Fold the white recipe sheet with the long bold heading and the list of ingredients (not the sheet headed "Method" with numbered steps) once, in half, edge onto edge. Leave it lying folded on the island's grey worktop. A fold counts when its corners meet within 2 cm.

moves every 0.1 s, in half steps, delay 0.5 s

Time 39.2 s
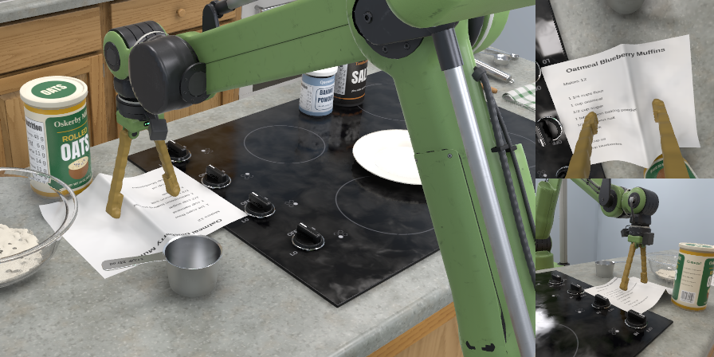C530 R455677529500600500424500435096e540555427

hold
hold
R501504499501500499460
R503504497501500499490
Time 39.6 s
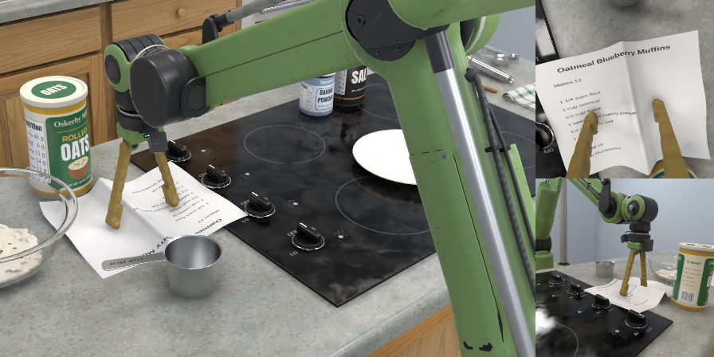C530 R454681528499600500424499435096e539556428

R504502496500498500490
R506502497500498500490
R503502497501500499490
R504500496501500499490
R504500496500500500490
R504500496500500500490
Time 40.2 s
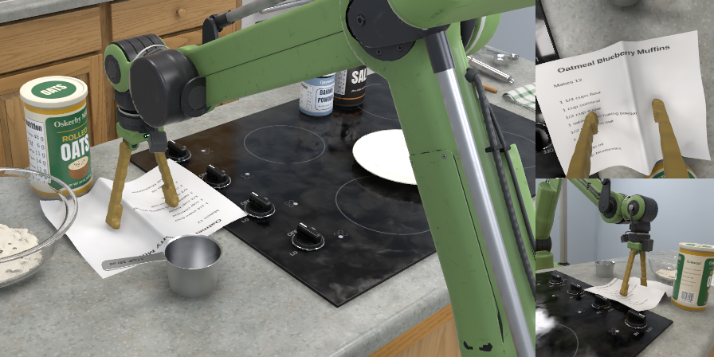C530 R454681528499600500424499435093e539556428

R503500497501500499490
R503500497501500499490
R506502497500500500490
R506502497500500500490
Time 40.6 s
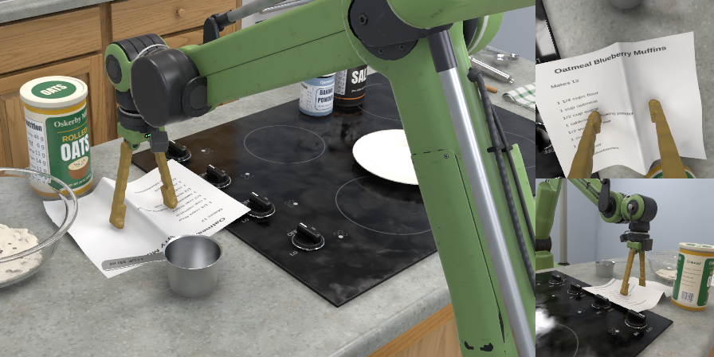C530 R455681528499600500424500435083e539555428

R503502497501500499490
R500504497501500499490
R503504500500500500490
R501504501500500500490
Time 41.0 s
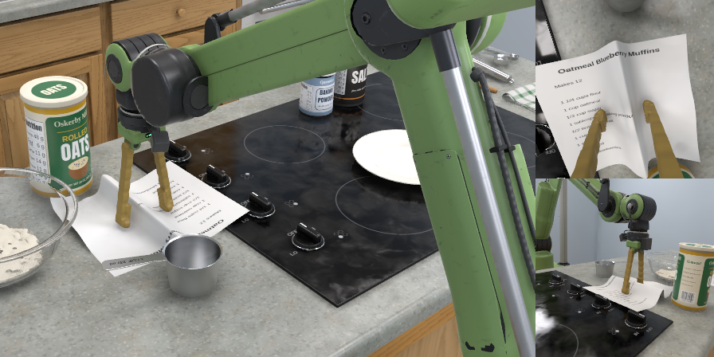C530 R455680527499600500424500435063e540555427

R501504501501500499490
R501504499501500499490
R501506499500500500490
hold
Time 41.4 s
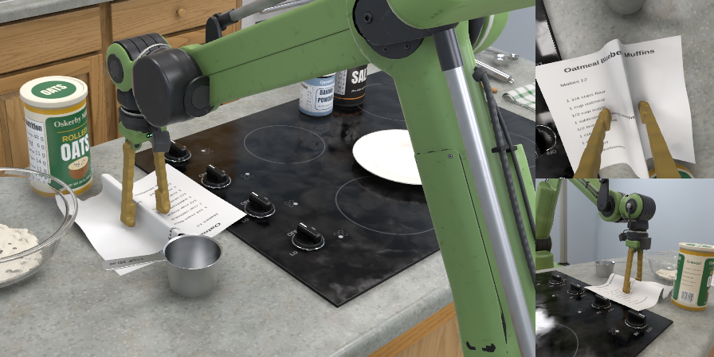C530 R456680527499600500424499435043e540555427

hold
hold
R501496501500500500540
R501488501500500500540
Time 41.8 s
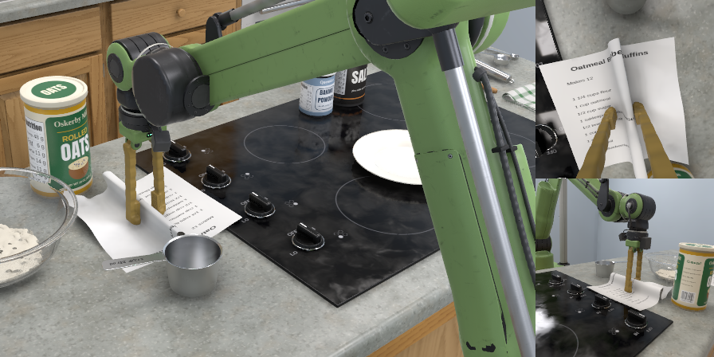C530 R456680527499600500424499435026e540555427

R503488500500500500540
R504492499500500500540
R504496501500500500540
R503496500500500500540
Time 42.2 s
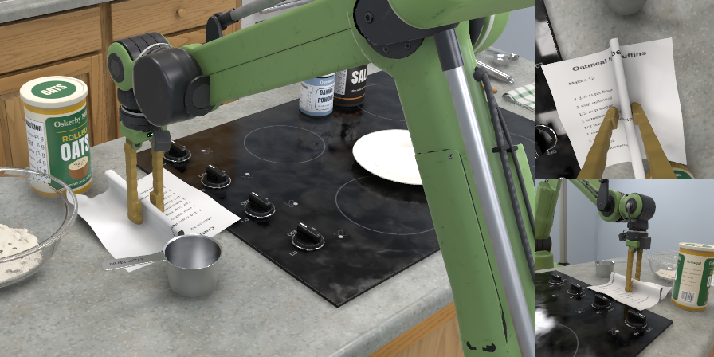C530 R456680527499600500424499435022e540555427

R503496500500500500540
R501498499500500500540
R501498499500500500535
hold
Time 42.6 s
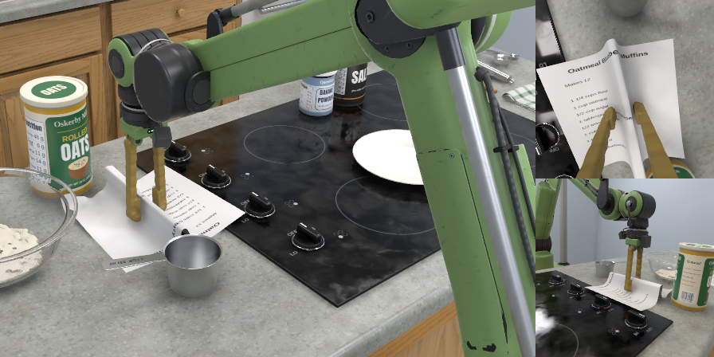C530 R456678527499600499424499435039e541554427

hold
hold
hold
hold
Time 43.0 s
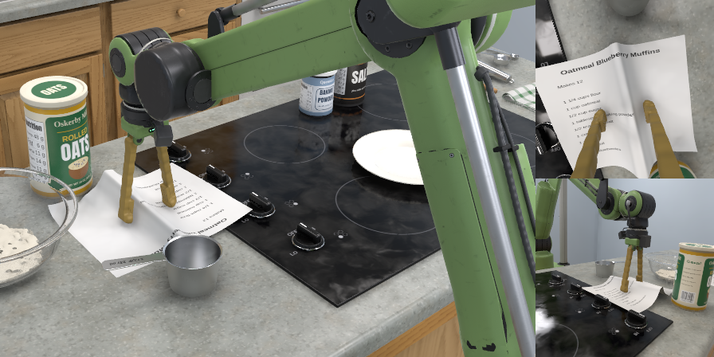C530 R456678527499600499424499435070e541554427

hold
hold
R500494500501498501486
R501492501
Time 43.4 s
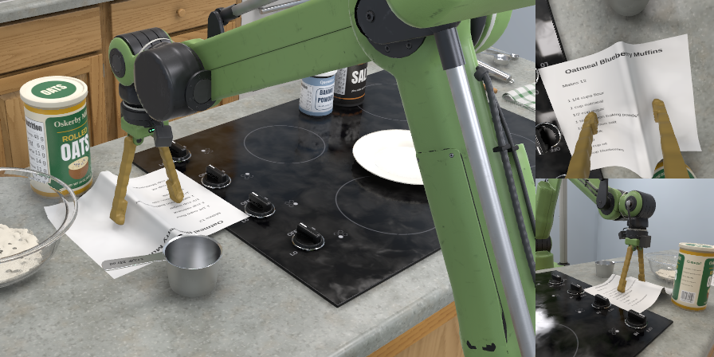C530 R456678527500600499424499435096e540554427

R503494503500498500500
R501502501
R500510500
R501512499
R501514499
R501512499500500500490
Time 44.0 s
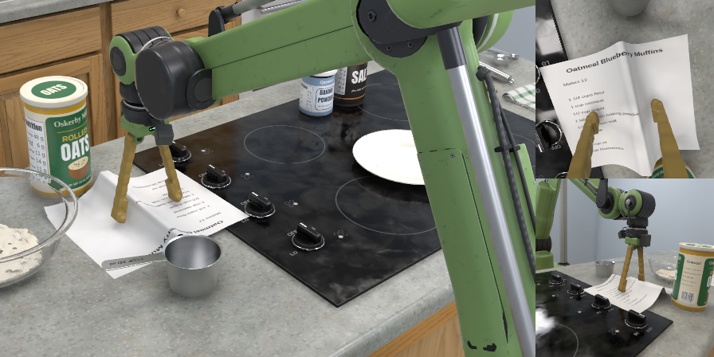C530 R456678528499600500425499434088e541554426

R501506499500500500490
R503506497500500500490
R503506497500500500490
R503506497500500500490
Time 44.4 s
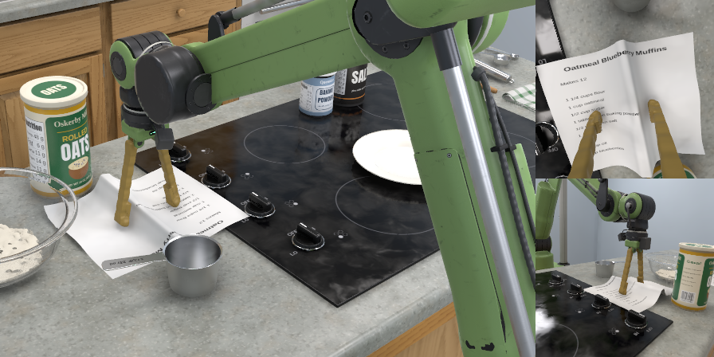C530 R456680528499600500425499434082e540555427

R503506497500500500490
R503506497500500500490
R503506497500500500490
R504506496500500500490
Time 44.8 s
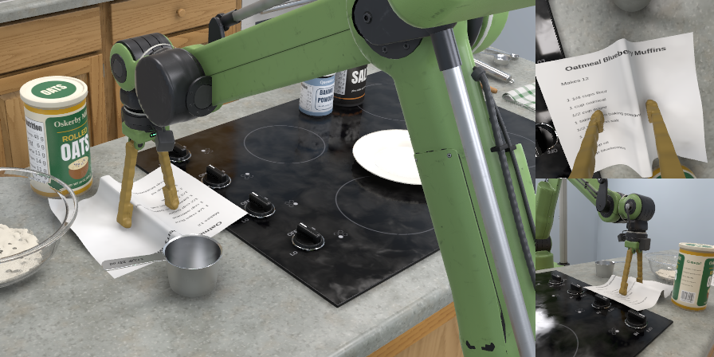C530 R457680528499600500425499434073e540555428

R504506496500500500490
R503506497500500500490
R503506497500500500490
R503506497500500500490
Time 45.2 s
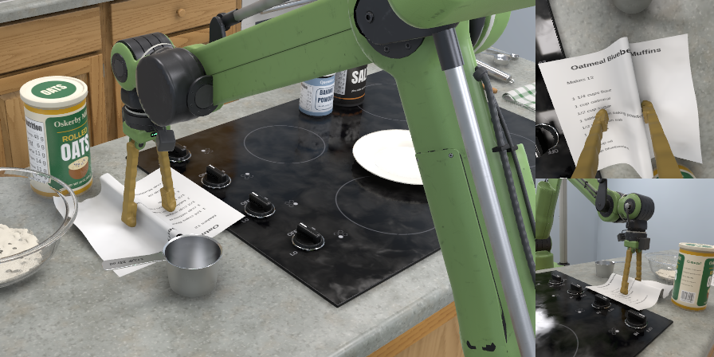C530 R457680527499600500425499434056e540555427

R504506496500500500490
R504506496500500500490
hold
hold
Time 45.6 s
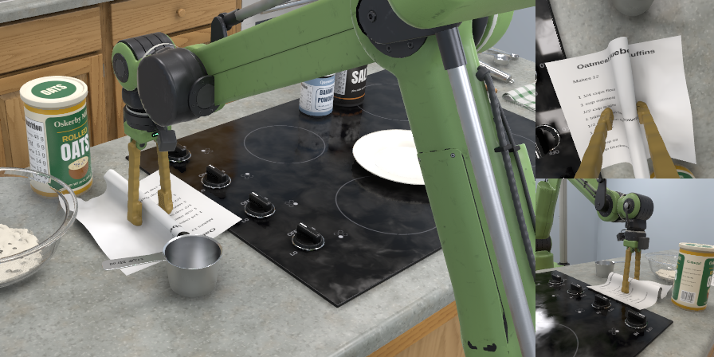C530 R457680527499600500425499434040e541554427

hold
R501506499500500500490
R501506499500500500490
R501506499500500500491
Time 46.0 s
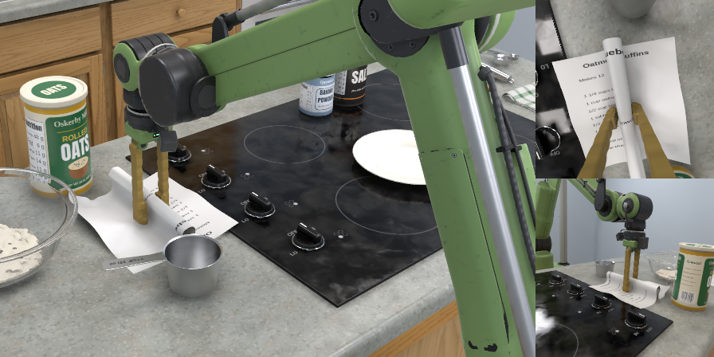C530 R458680527499600500425499434022e541554426

R501506499500500500493
R501506499500500500495
hold
hold
hold
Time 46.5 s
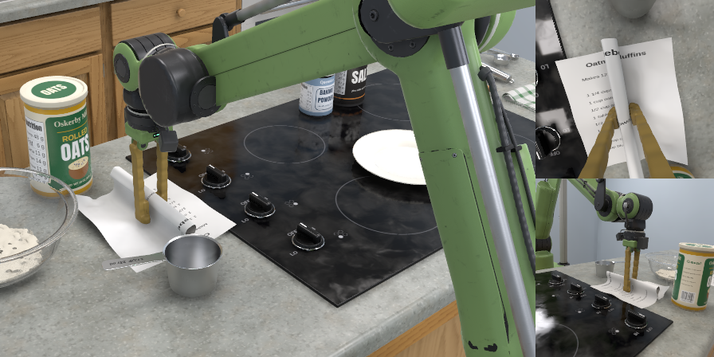C530 R458680526499600500425499434011e541554426

hold
hold
hold
hold
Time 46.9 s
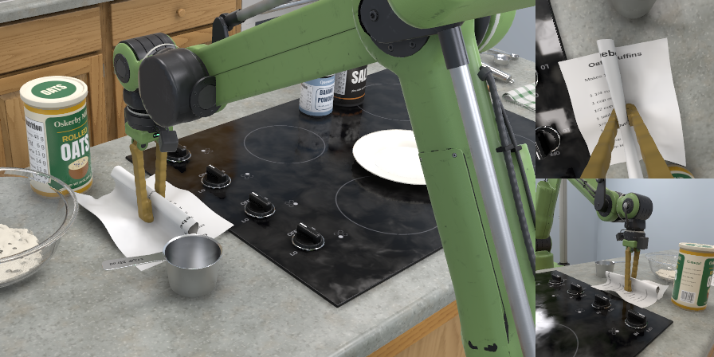C530 R458680526499600500425499434002e541554426

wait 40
R501502499
R501496499
R501482499
R501458499
R501438499
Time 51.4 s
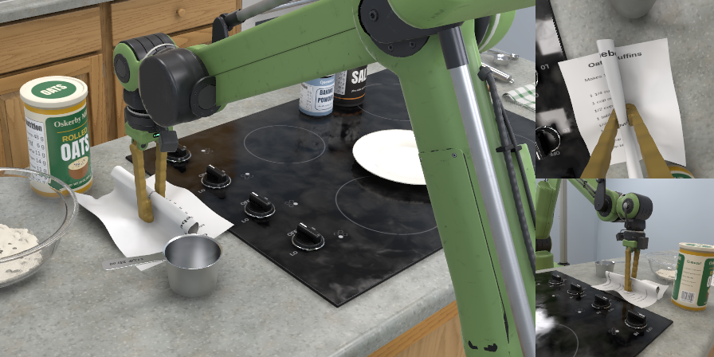C530 R458680526499600500425499434002e541554426

R500422497
R500410497
R503406497
R504414499
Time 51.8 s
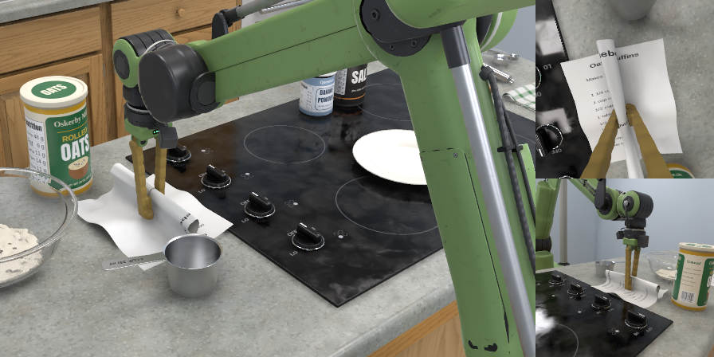C530 R458676527500600500425499434001e542553425

R501436499501500499500
R501460499
R501482499
hold
